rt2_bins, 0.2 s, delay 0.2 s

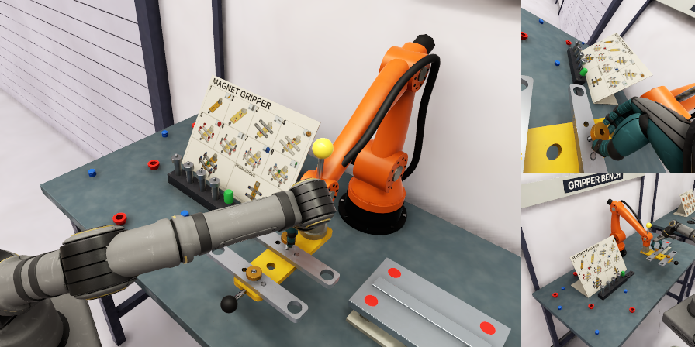R 569 -124 186, -3 5 -100, 58 81 3, 21, tips 13 21 104, 17 55 105, 4 53 105. Base. Camera 204 -597 782, 42 68 -60, 86 -52 1

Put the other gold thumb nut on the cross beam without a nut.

0 128 128 128 128 128 128 236 129 128 128 128 129 129 128 128 128 128 128 128
